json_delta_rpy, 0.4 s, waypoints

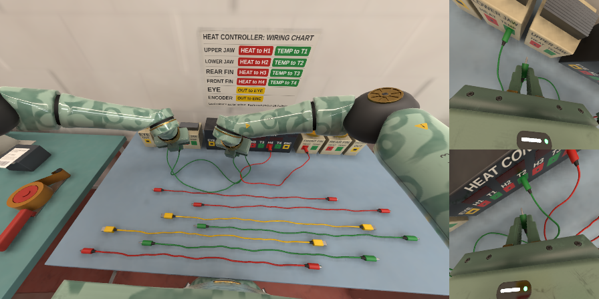R 541 -16 87, 41 -13 -90, -30 -96 0, 12. L 557 218 90, 41 9 -91, 25 -97 2, 12. Base. Camera 142 5 535, 68 4 -73, 6 -100 0

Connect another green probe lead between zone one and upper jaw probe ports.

{"right": {"position": {"x": 23.2, "y": 27.1, "z": -28.7}, "rotation": {"roll": 0.3, "pitch": -0.3, "yaw": 15.8}, "grip": 0.00}, "left": {"position": {"x": 8.7, "y": -40.5, "z": -30.3}, "rotation": {"roll": -0.2, "pitch": -0.1, "yaw": -12.4}, "grip": 0.00}, "base": {"forward": 0.0, "left": 0.4, "turn_left": 0.0}}
